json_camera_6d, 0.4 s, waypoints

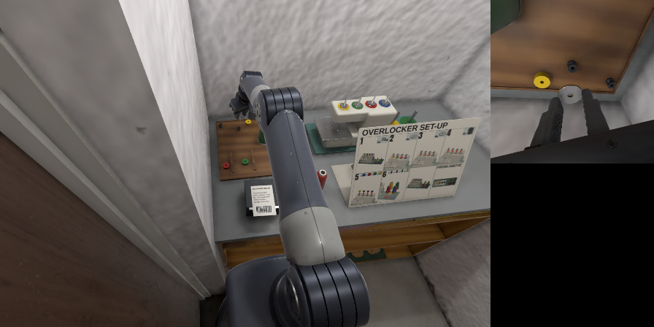R -20 -210 1037, -19 32 93, -85 43 -32, 27. Base. Head -7 54. Camera 817, 0 -59 -81
{"arm": {"position": [-0.020, -0.210, 1.037], "rotation": [0.498, 0.846, -0.189, -0.847, 0.428, -0.315], "gripper": 0.027}, "base": [0.000, 0.000, 0.000], "head": [-0.127, 0.942]}

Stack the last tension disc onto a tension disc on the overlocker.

{"arm": {"position": [0.114, -0.246, 0.973], "rotation": [0.389, 0.892, -0.230, -0.910, 0.333, -0.246], "gripper": 0.000}, "base": [0.000, 0.000, 0.000], "head": [-0.126, 0.941]}
